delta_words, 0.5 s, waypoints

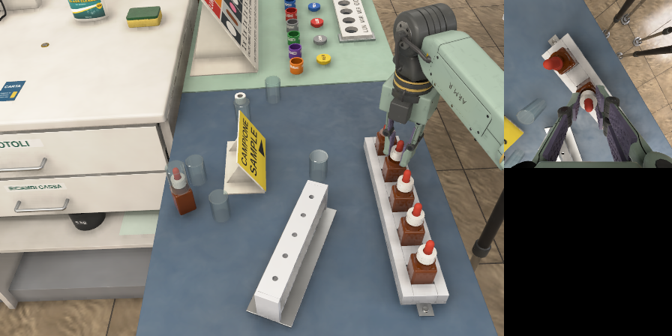R 229 618 637, -1 100 0, 80 1 -60, 25. Base. Camera 715, -6 71 70, 100 8 0

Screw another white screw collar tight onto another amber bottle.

R right 1 near 1 cw 22 close 3
